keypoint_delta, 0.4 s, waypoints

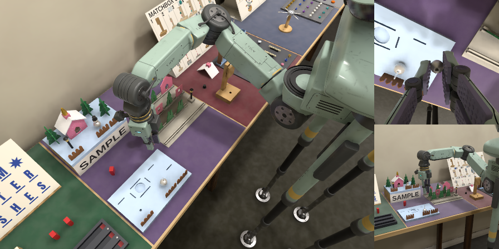R -113 699 424, 8 100 -1, 21 0 98, 15. Base. Camera 827, 0 82 58, 100 0 0

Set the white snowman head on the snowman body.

R531519433490501509501501470 B500500500
